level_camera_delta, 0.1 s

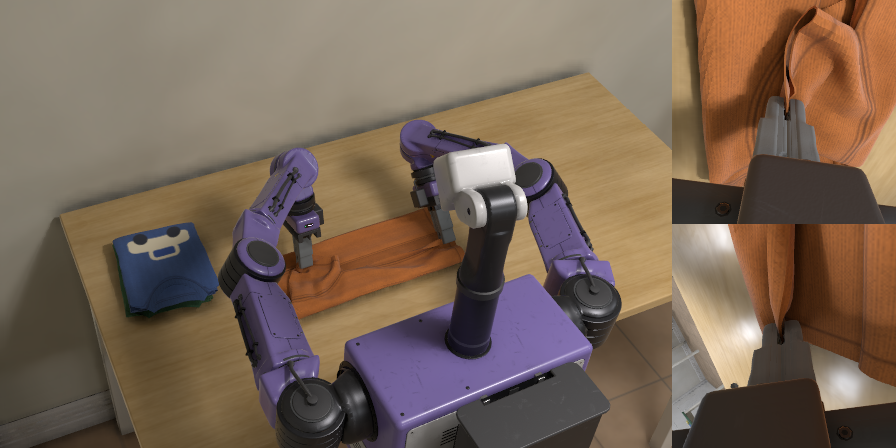R 275 1430 1418, 31 71 -63, -31 70 64, 3. L -23 1426 1340, 11 97 -23, 42 -25 -87, 3. Base. Camera 1466, 2 70 71, 100 -3 0

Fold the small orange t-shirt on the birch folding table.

R500500500500500500497 L500503500500500500498
